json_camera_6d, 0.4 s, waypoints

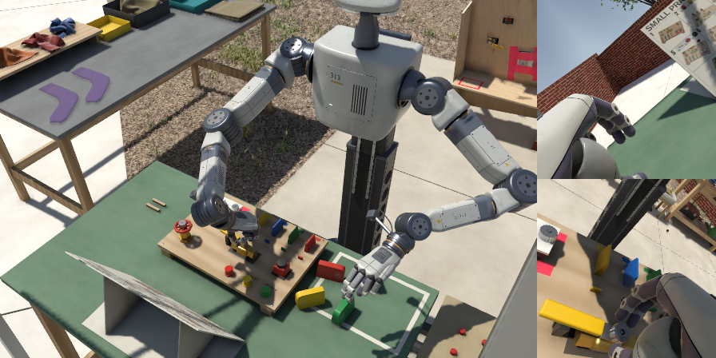R -76 178 1436, 3 76 65, 78 -42 46, 25, tips 15 27 124, 24 67 125, 6 67 125, -10 40 66, -22 39 59. L 213 284 1203, -35 88 32, 66 -1 75, 41, tips 15 -19 124, 24 -75 126, 7 -74 125, -10 -40 66, -22 -39 60. Base. Camera 2013, -3 -76 -65
{"right": {"position": [-0.076, 0.178, 1.436], "rotation": [-0.620, -0.499, 0.606, 0.784, -0.420, 0.456], "gripper": 0.025, "thumb": [0.015, 0.027, 0.124], "index": [0.024, 0.067, 0.125], "middle": [0.006, 0.067, 0.125], "ring": [-0.010, 0.040, 0.066], "little": [-0.022, 0.039, 0.059]}, "left": {"position": [0.213, 0.284, 1.203], "rotation": [-0.665, -0.472, 0.579, 0.661, -0.012, 0.750], "gripper": 0.041, "thumb": [0.015, -0.019, 0.124], "index": [0.024, -0.075, 0.126], "middle": [0.007, -0.074, 0.125], "ring": [-0.010, -0.040, 0.066], "little": [-0.022, -0.039, 0.060]}, "base": [0.000, 0.000, 0.000]}

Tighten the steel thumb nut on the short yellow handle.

{"right": {"position": [-0.075, 0.178, 1.436], "rotation": [-0.618, -0.502, 0.605, 0.786, -0.419, 0.455], "gripper": 0.015, "thumb": [0.015, 0.032, 0.124], "index": [0.024, 0.063, 0.125], "middle": [0.006, 0.062, 0.125], "ring": [-0.010, 0.040, 0.066], "little": [-0.021, 0.039, 0.059]}, "left": {"position": [0.214, 0.285, 1.203], "rotation": [-0.665, -0.472, 0.579, 0.661, -0.012, 0.750], "gripper": 0.041, "thumb": [0.015, -0.019, 0.124], "index": [0.024, -0.075, 0.125], "middle": [0.007, -0.074, 0.125], "ring": [-0.010, -0.040, 0.066], "little": [-0.021, -0.039, 0.060]}, "base": [0.000, 0.000, 0.000]}
